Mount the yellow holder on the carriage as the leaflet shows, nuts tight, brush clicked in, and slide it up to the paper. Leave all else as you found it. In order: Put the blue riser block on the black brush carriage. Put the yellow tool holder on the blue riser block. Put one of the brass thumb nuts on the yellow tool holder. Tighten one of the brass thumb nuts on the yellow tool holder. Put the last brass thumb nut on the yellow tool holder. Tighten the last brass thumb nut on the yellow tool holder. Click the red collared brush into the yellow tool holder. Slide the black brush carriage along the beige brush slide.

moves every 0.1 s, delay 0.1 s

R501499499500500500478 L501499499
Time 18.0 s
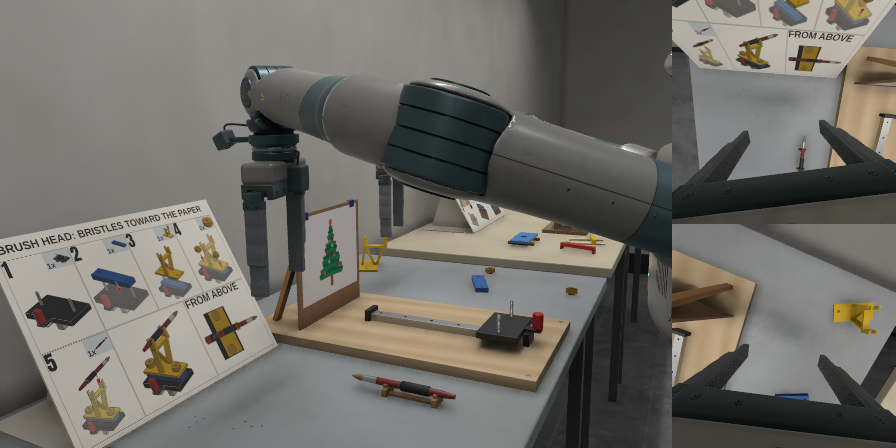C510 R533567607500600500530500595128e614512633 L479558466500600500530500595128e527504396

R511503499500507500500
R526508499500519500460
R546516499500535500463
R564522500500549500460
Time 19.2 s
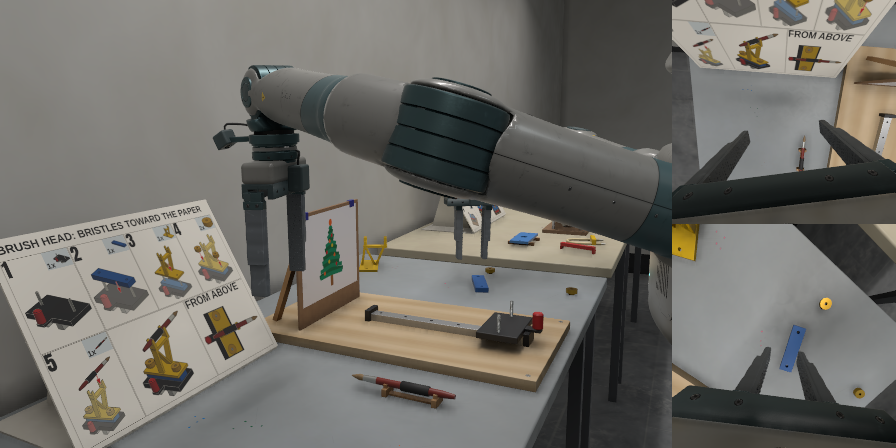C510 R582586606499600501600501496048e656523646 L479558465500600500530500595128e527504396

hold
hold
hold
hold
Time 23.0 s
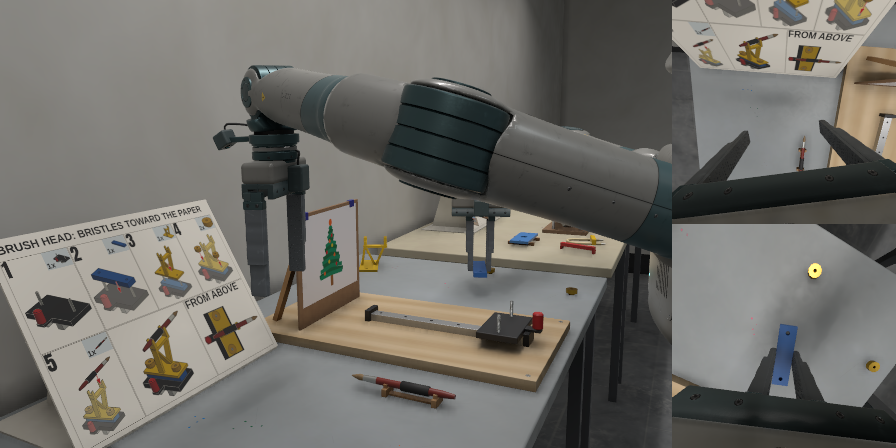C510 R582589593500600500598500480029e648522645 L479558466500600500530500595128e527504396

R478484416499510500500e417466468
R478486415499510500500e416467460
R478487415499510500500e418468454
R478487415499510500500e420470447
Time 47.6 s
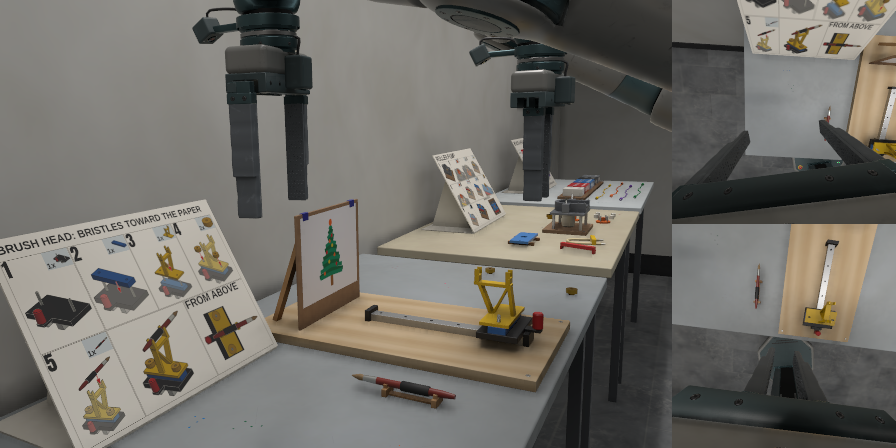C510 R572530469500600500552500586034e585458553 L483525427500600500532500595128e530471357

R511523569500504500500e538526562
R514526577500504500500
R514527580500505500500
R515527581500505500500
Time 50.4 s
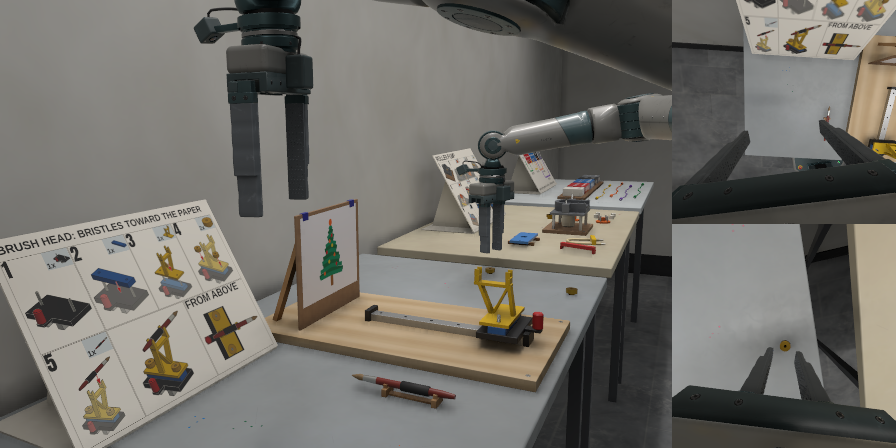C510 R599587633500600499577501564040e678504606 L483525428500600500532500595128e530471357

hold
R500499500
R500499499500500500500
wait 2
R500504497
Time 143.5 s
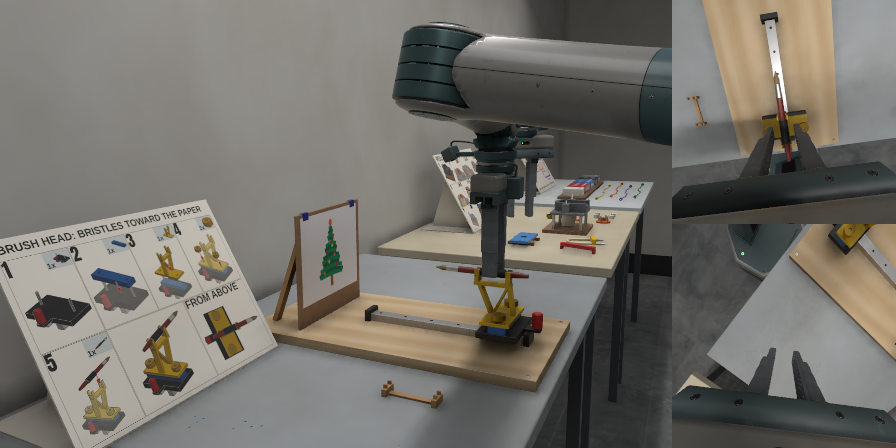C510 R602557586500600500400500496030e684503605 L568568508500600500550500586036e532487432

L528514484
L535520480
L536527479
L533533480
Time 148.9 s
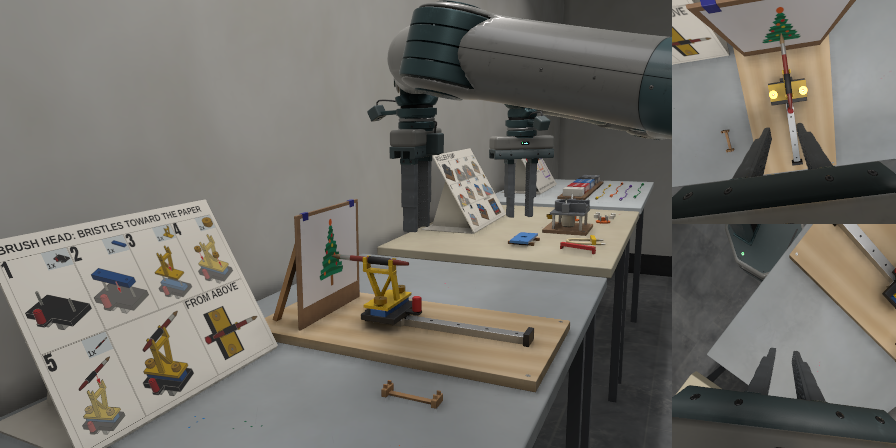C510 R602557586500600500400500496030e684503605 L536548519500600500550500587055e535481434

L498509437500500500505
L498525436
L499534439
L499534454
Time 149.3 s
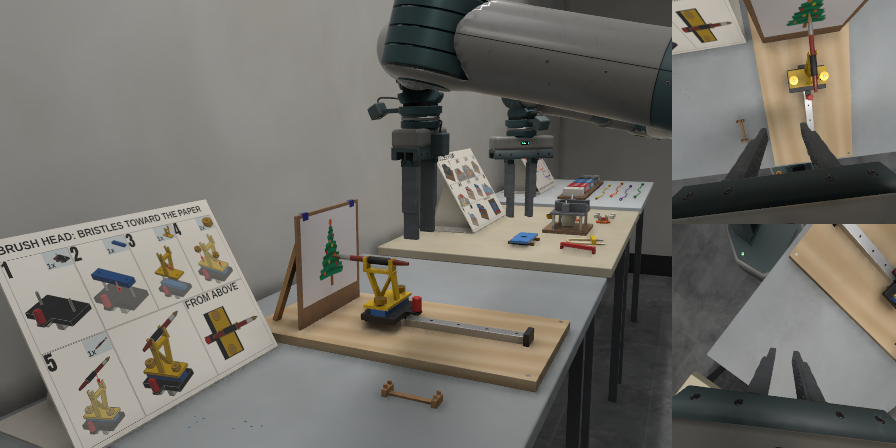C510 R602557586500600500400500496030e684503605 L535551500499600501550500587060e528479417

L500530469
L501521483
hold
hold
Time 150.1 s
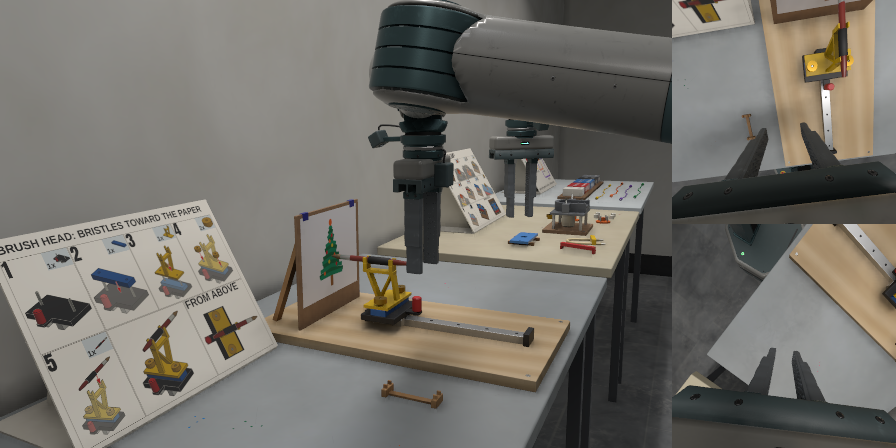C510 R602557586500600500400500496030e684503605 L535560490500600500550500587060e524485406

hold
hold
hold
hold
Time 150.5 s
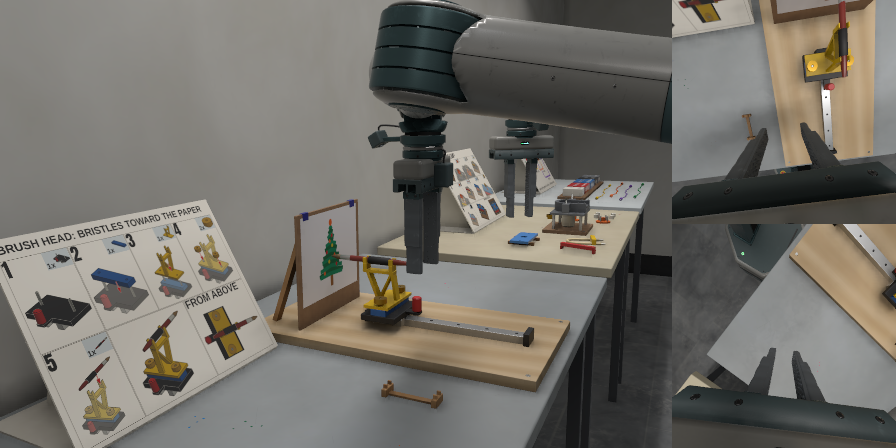C510 R602557586500600500400500496030e684503605 L535560490500600500550500587060e524485406

done
